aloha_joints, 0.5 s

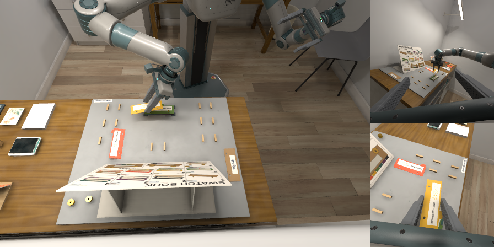R joints 92 69 -103 116 -113 107 146, 486 -545 91, -8 -54 -84, -99 17 -1, 47. L joints 28 26 -1 122 -75 76 -9, 513 99 285, 9 -99 -7, -91 -11 39, 128. Torso joints 657. Base. Camera 981 -592 722, -47 22 -86, 39 92 2
[0.487, 0.457, -0.022, 2.123, -1.301, 1.332, -0.153, 1.00, 1.611, 1.199, -1.802, 2.023, -1.971, 1.868, 2.551, 0.37, 0.657, 0.000, 0.000, 0.000]

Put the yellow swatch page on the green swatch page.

[0.489, 0.458, -0.021, 2.126, -1.300, 1.331, -0.149, 1.00, 1.538, 1.066, -1.803, 1.969, -1.856, 1.889, 2.843, 0.32, 0.655, 0.000, 0.000, 0.000]
